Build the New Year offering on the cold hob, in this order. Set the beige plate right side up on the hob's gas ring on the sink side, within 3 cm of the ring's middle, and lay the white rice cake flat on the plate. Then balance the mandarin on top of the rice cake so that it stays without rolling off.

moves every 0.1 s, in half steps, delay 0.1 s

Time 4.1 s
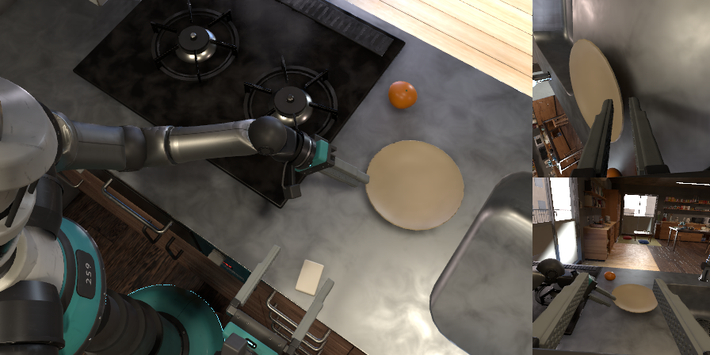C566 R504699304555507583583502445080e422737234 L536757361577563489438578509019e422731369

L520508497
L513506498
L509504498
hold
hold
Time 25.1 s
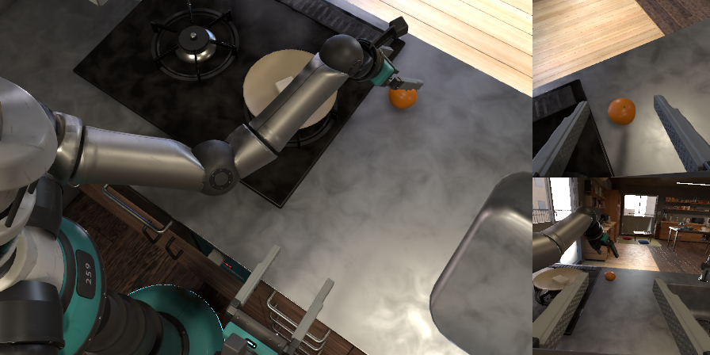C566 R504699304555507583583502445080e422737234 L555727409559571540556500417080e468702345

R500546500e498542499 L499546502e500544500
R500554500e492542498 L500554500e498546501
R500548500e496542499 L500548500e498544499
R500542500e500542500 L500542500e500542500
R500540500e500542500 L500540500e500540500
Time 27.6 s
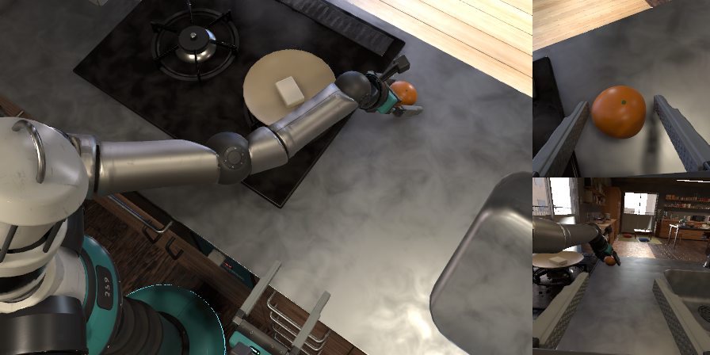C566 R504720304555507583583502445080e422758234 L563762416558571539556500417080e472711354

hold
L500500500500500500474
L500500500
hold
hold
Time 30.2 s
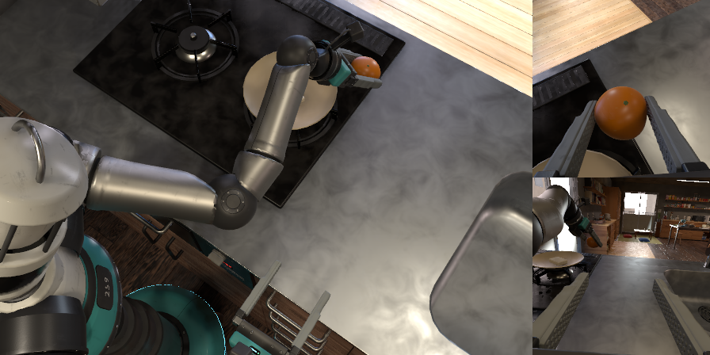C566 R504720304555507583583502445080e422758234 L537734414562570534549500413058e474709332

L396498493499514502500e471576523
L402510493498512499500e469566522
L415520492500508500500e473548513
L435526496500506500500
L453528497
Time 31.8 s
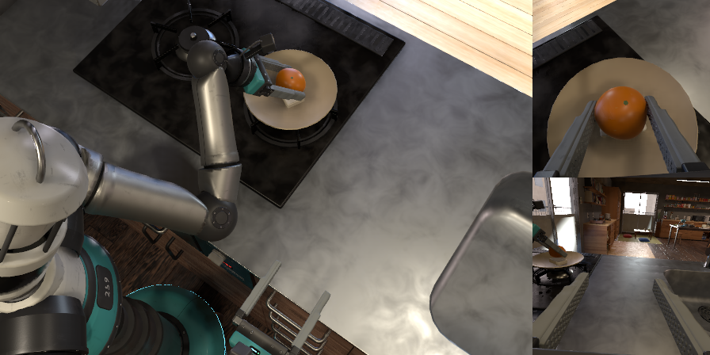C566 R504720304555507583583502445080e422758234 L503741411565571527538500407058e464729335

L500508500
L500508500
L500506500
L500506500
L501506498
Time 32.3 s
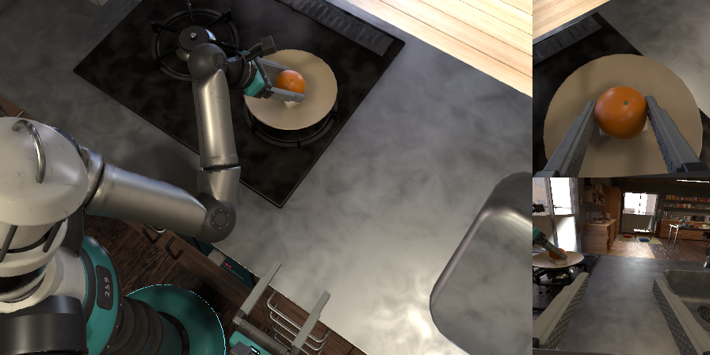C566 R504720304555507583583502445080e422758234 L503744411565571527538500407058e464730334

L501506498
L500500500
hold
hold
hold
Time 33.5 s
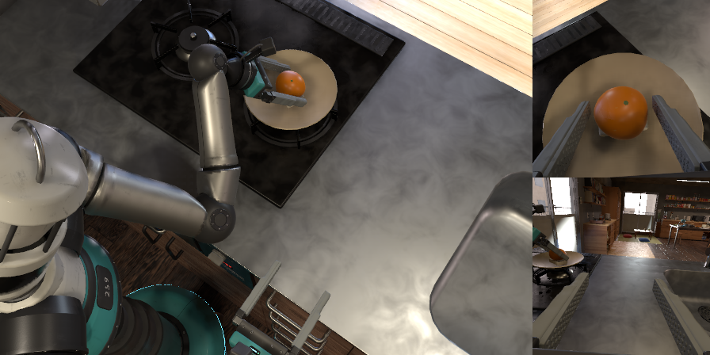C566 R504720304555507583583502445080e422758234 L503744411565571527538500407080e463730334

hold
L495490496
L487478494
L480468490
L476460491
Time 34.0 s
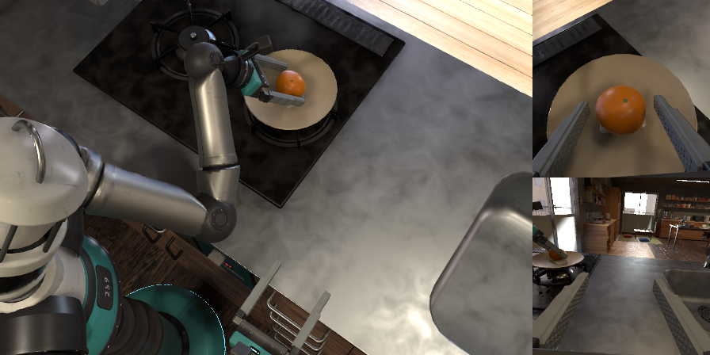C566 R504720304555507583583502445080e422758234 L501741410565571527538500407080e464730334

L468444489
L459430484
L451426482e546416500
L446430478e560366480
L447440473500502500500e546362478
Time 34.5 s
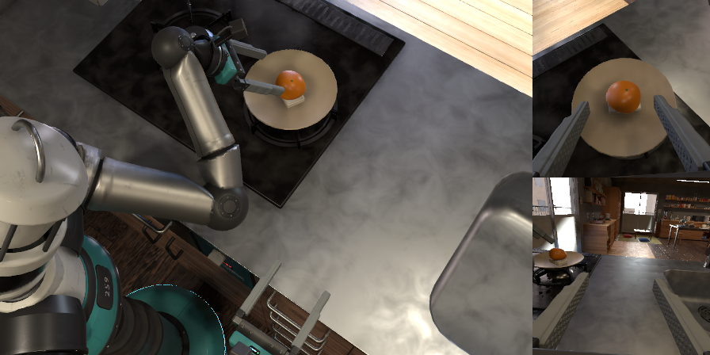C566 R504720304555507583583502445080e422758234 L490724407566570527538500408080e470720336

L449452475e527388485
L459468482e515420492
L474482488e507450496
L487492494e499472502
hold
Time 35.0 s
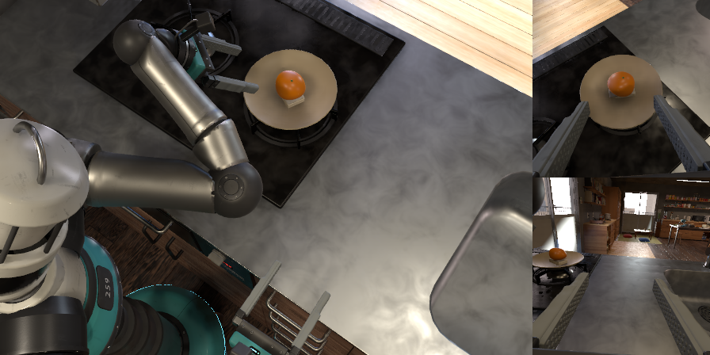C566 R504720304555507583583502445080e423759234 L479715402566570527538500407080e477694333

L500500500
hold
hold
hold
hold
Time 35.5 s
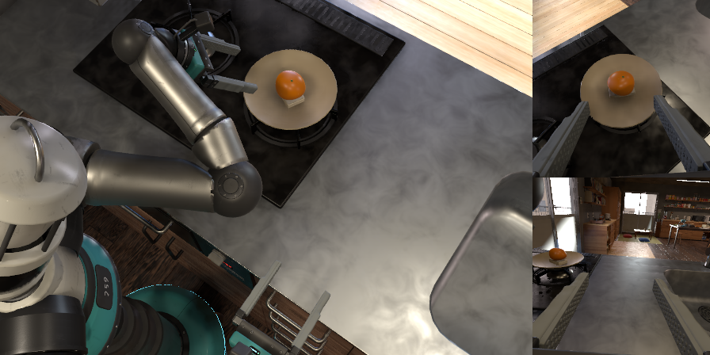C566 R504720304555507583583502445080e422758234 L479715401565571527538500407080e477693333

hold
hold
hold
hold
hold
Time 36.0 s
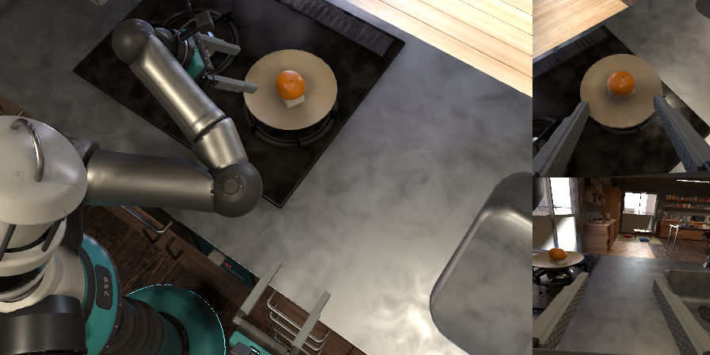C566 R504720304555507583583502445080e422758234 L479714401565571527538500407080e477693333

done
